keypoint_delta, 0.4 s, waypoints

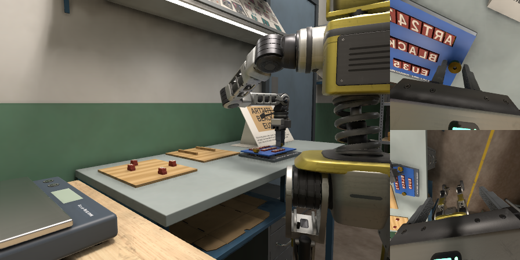R 684 -147 939, 0 100 0, 93 0 -38, 110. L 407 180 1162, 0 100 0, 65 0 76, 37. Base. Camera 227, 0 9 100, 100 2 0

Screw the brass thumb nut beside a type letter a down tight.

R500500500 L500500500467500489534500511 B500500500
